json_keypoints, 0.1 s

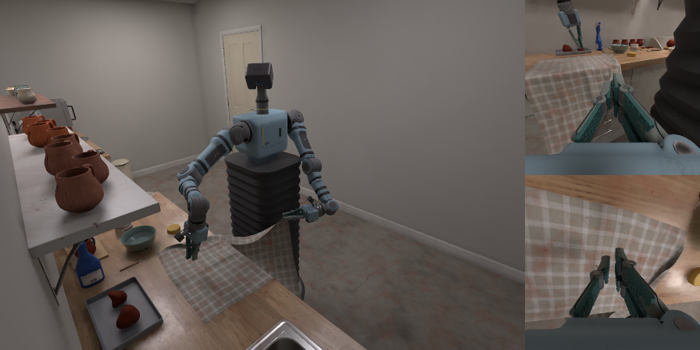R 257 -593 992, -22 -12 -97, -97 -12 23, 8. L 300 -120 967, -47 -88 -7, -88 47 0, 2. Camera 1102 -954 1678, -70 60 -39, 67 74 -4
{"right": {"points": [283.0, -579.6, 1108.1, 270.6, -591.7, 988.5, 243.3, -595.1, 995.0]}, "left": {"points": [356.1, -13.8, 975.3, 290.5, -114.5, 967.2, 309.6, -124.6, 967.1]}}

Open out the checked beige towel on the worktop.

{"right": {"points": [304.8, -570.3, 1102.5, 301.6, -590.9, 983.9, 282.1, -595.7, 987.0]}, "left": {"points": [356.1, -13.8, 975.5, 290.9, -114.8, 967.4, 308.8, -124.3, 967.3]}}
